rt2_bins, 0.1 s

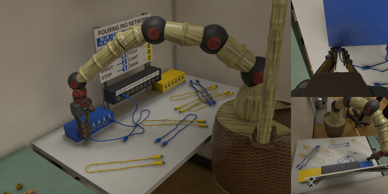R 761 220 62, 0 0 -100, -27 -96 0, 16. Base. Camera -66 1212 864, 40 -80 -44, -90 -42 -6

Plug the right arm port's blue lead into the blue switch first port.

0 128 128 128 128 128 128 200 128 128 128
